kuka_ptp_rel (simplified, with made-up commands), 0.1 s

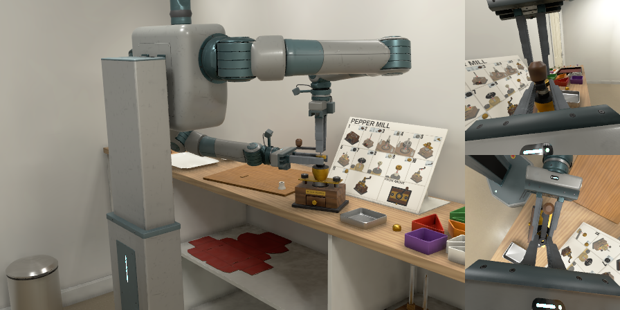R joints 90 34 -101 117 84 -80 -32, 515 -124 207, 0 0 -100, 89 45 0, 21. L joints 32 29 -76 106 104 7 114, 516 -129 166, 41 -91 0, -91 -41 0, 35. Torso joints 880. Base. Camera -842 -1400 607, 59 78 -22, 79 -61 -3

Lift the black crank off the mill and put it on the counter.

R: PTP_REL {A1 0.31, A2 0.03, A3 0.22, A4 0.09, A5 0.40, A6 -0.23, A7 -0.01}
R: GRIP(9.0)
L: GRIP(19.9)
